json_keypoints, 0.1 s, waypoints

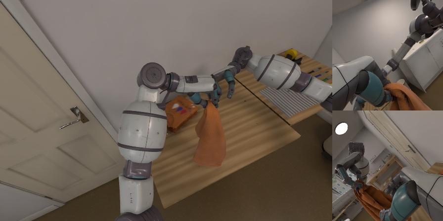R 714 105 1159, -89 41 -21, 42 91 -2, 43, tips 22 26 153, 30 90 155, 6 90 154. L 625 202 1245, -9 -41 -91, 21 88 -42, 0, tips 24 -43 154, 30 -63 155, 10 -59 154. Base. Camera 264 429 1734, 64 -9 -77, -32 -93 -16
{"right": {"points": [820.4, 55.9, 1184.0, 700.6, 76.5, 1159.2, 727.4, 133.8, 1158.1], "thumb": [21.5, 26.4, 153.3], "index": [29.7, 90.2, 154.7], "middle": [6.0, 90.0, 154.5]}, "left": {"points": [636.7, 251.6, 1353.9, 627.6, 211.1, 1240.8, 623.3, 193.5, 1249.2], "thumb": [24.1, -43.2, 154.3], "index": [30.4, -62.8, 155.0], "middle": [10.5, -59.4, 154.2]}, "base": [0.0, 0.0, 0.000]}

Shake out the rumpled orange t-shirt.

{"right": {"points": [824.1, 96.6, 1176.1, 701.8, 99.0, 1155.3, 719.4, 159.9, 1155.5], "thumb": [21.7, 25.5, 153.6], "index": [29.6, 90.3, 154.7]}, "left": {"points": [635.2, 243.4, 1354.6, 620.7, 204.9, 1241.5, 614.3, 187.9, 1249.8], "thumb": [26.3, -83.7, 136.0], "index": [27.7, -35.3, 142.2], "middle": [7.4, -48.5, 147.9]}, "base": [0.2, 0.1, 0.000]}
